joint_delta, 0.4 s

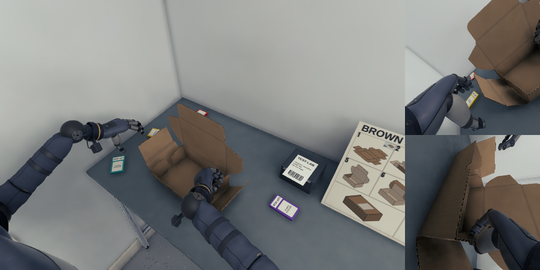R joints 38 21 -74 97 -11 -60 19, 562 -20 905, 59 -35 -73, 60 79 11, 0, tips 12 41 122, 18 52 125, 5 55 125, -11 42 117, -27 50 109. L joints 7 42 -2 106 53 -53 -11, 557 326 992, 30 -10 -95, -89 34 -32, 78, tips 15 0 125, 21 -93 126, 4 -93 125, -12 -94 121, -28 -94 108. Torso joints 806. Base. Camera 112 -276 1655, 61 39 -69, 47 -88 -9

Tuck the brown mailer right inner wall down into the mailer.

R497498499477511513502500t507522490i501486494m500492497r499506504l500500500 L466449503479415554537501t500500500i500500500m500500500r500500500l500499499 B500500500
